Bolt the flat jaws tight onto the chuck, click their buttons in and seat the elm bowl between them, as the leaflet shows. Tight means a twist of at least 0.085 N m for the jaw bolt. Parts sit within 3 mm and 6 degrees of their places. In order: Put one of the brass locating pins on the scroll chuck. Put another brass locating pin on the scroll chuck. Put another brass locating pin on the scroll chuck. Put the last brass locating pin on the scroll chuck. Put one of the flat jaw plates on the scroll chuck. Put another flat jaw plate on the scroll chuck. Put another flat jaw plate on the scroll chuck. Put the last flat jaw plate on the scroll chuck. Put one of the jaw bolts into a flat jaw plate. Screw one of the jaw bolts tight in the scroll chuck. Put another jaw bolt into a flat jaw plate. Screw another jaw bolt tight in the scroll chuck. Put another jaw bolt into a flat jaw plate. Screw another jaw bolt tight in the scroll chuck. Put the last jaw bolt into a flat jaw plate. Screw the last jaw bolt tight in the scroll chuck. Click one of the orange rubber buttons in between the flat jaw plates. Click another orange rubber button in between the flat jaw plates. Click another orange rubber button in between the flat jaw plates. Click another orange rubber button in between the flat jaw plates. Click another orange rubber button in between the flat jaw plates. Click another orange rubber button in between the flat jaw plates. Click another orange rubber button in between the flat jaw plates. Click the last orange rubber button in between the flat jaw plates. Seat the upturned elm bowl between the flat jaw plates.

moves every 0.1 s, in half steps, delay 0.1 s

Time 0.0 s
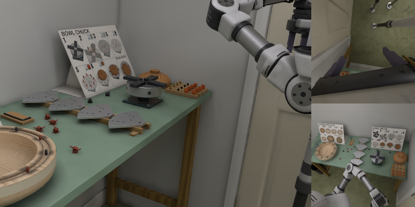C519 R632552563501600500496500400110e552518526

hold
B504500496
B513498487
B527496473
B540494460
B551492448
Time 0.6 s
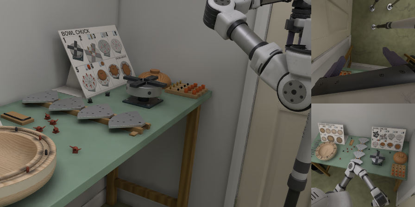C519 R629552567501600500489500401110e548518535

B559490440
B564489435
B566488434
B564488435
B559489439
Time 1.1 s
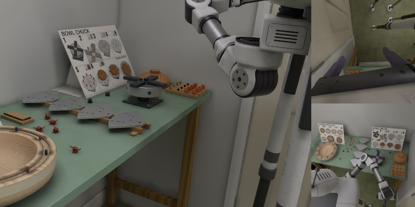C519 R622552581501600500467500405110e536518568

B552491446
B542493457
B530496469
B517498483
hold
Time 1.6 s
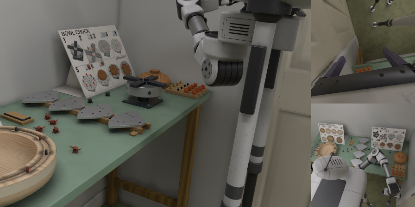C519 R620552590501600500455500411110e532518589

hold
hold
hold
hold
R479502511500498500460
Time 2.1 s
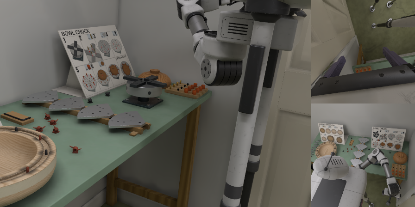C519 R620552590501600500455500411110e532518589

R456502524500496500460
R429508541500492500460
R413512549500486500500
R403522552500480500460
R401530553500476500460
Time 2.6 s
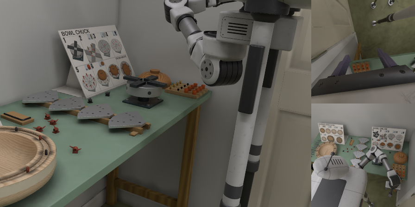C519 R602555600501600500463501407070e516522585

R400536556501474502460
R402538555499472503460
R403540552499472503470
R403542552500474500500e435506451
R403544552501474502500e442502452
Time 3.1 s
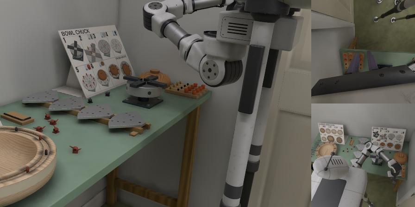C519 R577565613501600500486500401022e498529576

R406544553501472502500e450512458
R408548552501472502500
R406550553500474500500
R407550550500474500500
R408552552501474502500
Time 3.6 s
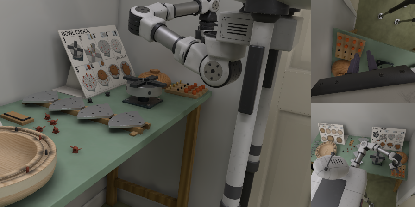C519 R553577627501600500510500401022e487534567

R409556551501474502500
R413562549501474502500
R419568543501478502500
R428570539501486502500
R449564527500492500500
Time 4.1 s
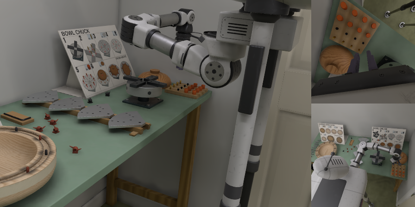C519 R531593639499600500529500404022e482542563

R473554517
R490532507
R498512501
hold
hold
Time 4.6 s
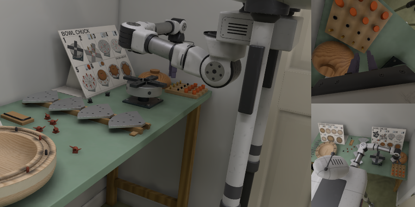C519 R527601641499600500531500405022e481546563

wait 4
R502500499
hold
hold
hold
R499510503
R499520503
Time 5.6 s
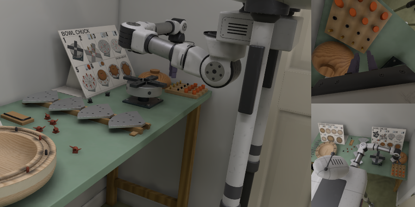C519 R527601641499600500531500405022e481546563

R499526503
R498526501
R498526501
R496528502
R496528502
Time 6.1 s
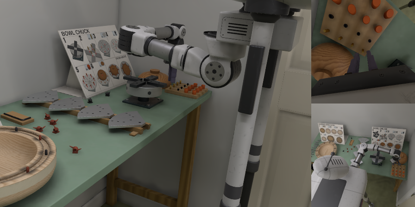C519 R527608641499600500531500405022e481550564

R498528501
R500526500
R500524500
R500514500
hold
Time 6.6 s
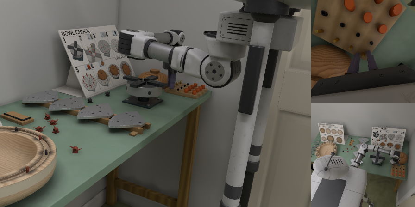C519 R527614641499600500531500405022e481553564

hold
R500500500502500499478
hold
R500500500500500500500
hold
hold
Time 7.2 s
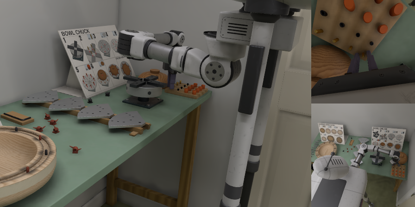C519 R527614641500600501531501405013e481553564

hold
hold
hold
R500484500
R500466500
R497440499
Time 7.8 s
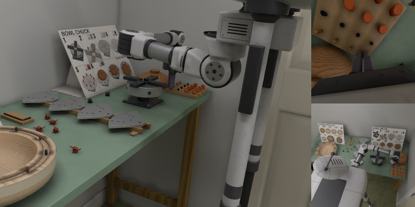C519 R527612641500600500531501405007e481551563

R493422495
R483406482
R471402468
R453414450e473464446
R438434436e464476429
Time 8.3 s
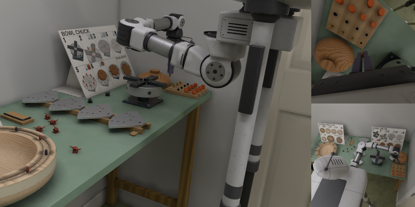C519 R522591637499600501531501405007e478540556

R427462423e457490412
R422482417e458498405
R421496415e460510401
R421500415e467512400
R422502417e477492394
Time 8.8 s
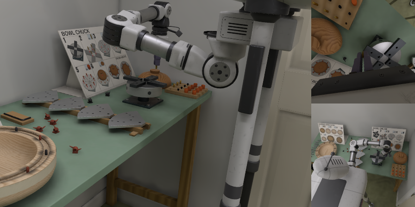C519 R504583617500600501531501405007e468541532

R427504423e487476396
R445512441e492486418
R464520463
R482516483
R494506494500500500500
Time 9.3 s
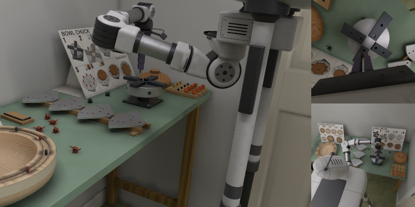C519 R489586601500600500531501405007e466539515

hold
hold
R499510503
R500518504
R502518504
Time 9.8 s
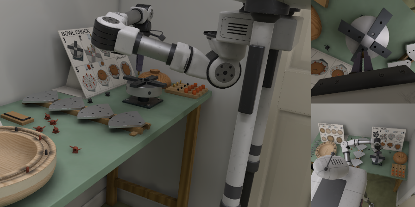C519 R489588601499600501531501405007e465540515

R501514502
R500510500
R500510500
R500508500
R500508500
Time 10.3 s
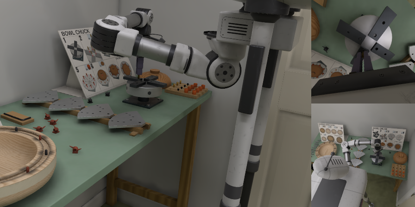C519 R489591602500600501531501405007e465541515

hold
hold
hold
R500506500
R500510500
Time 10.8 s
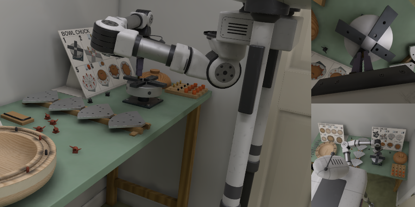C519 R489592601499600500531501405007e465542515

R498512501
R498510501
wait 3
R500504500500500500515
hold
hold
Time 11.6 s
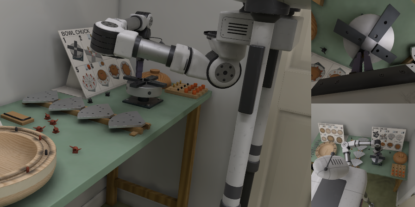C519 R489594601500600501531501405007e465543515

hold
R501500502
hold
hold
hold
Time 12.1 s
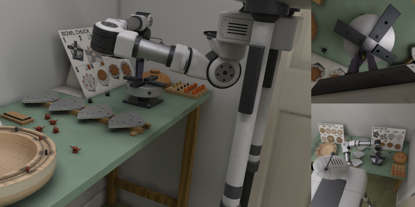C519 R489594602500600500531501405022e465543515

R501480502
R507462510
R532462538
R557476565
R573490581
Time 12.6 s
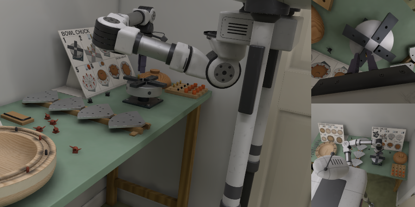C519 R495588609500600500531501405022e466539523

R576496586
R576500586
R577502588
R577504588
R576508586
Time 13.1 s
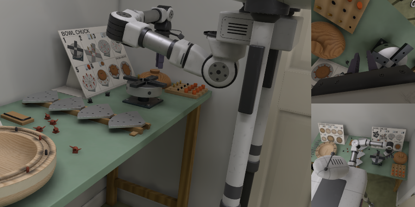C519 R515588631500600500531500405022e475537550

R574520583
R569536579
R556562566
R539580547
R522578524
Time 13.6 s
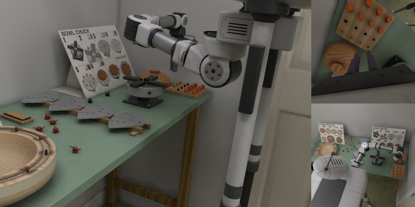C519 R530599649500600500531500405022e487542570

R509562509
R500534500
hold
hold
R500500500
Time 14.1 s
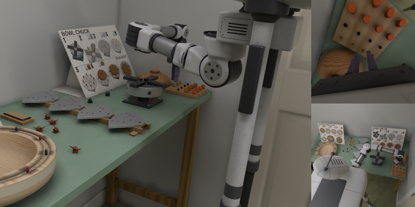C519 R531607650500600501531501405022e487546571

R500502500
R500510500
R500516500
R498522501
R500522500
R500522500
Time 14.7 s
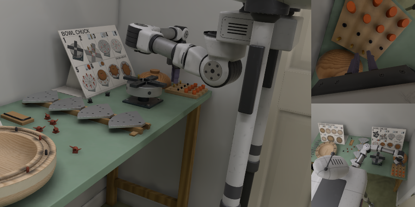C519 R531611650500600501531501405022e487548571

R500518500
R500512500
hold
hold
hold
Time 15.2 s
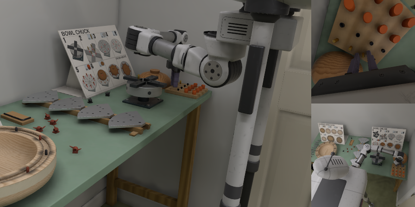C519 R531614650500600501531501405022e487550571

R500500500500500500478
hold
hold
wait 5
R500486500
R500468500
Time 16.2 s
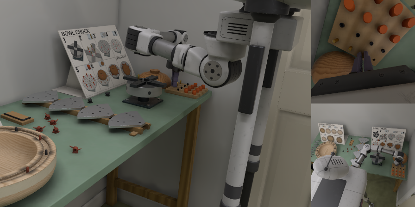C519 R531614650500600501531501405007e487549571

R499446498
R494430494
R489414483
R481404474
R469412455
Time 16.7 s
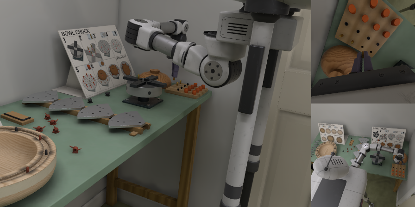C519 R530597648500600501531501405007e486540567

R457428437
R447454422e452484424
R443474415
R441492411
R440498410
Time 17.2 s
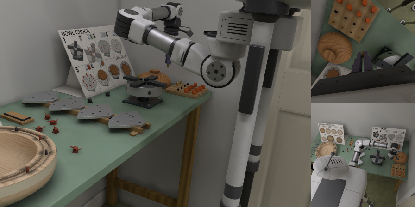C519 R518584630500600501531501405007e475535548

R437500409
R437500409
R437502409500500500500
R440502410
R441504411
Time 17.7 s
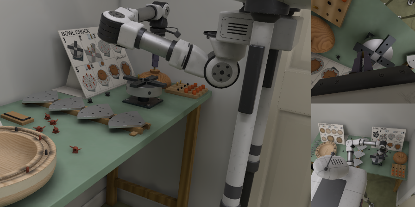C519 R502584607500600502531502405007e467537521

R446510420
R462522441
R478532467
R492524489
R496510497
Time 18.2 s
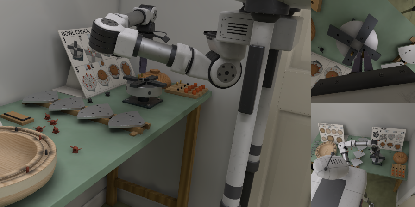C519 R493589591500600501531501405007e465541505

hold
hold
R502506499
R503512501
R500512500
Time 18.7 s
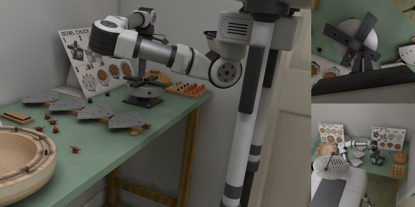C519 R493590591500600501531501405007e465541505

R500510500
R500510500
R500510500
hold
hold
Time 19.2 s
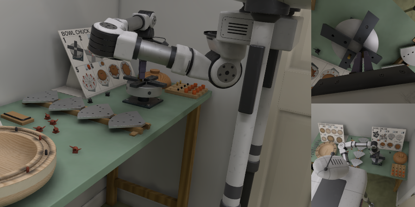C519 R493592591500600501531501405007e465543505

hold
R500504500
R500510500
R498512501
R498510501
hold
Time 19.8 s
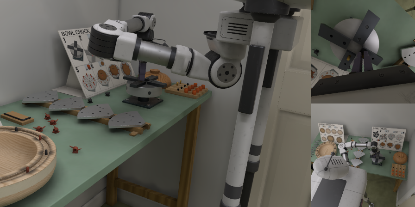C519 R493594591500600501531501405007e465544505

hold
R498504501500500500515
hold
hold
hold
hold
